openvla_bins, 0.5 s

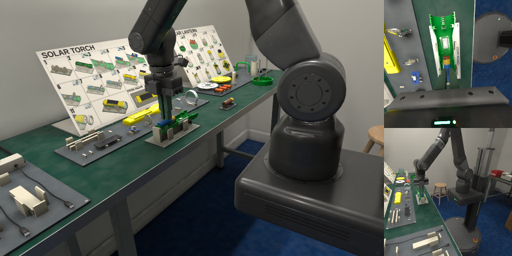R -78 -39 813, 5 91 41, 79 21 -57, 6. Base. Camera 370, -5 -91 -41

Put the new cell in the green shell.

129 130 129 128 128 128 0 128 128 128
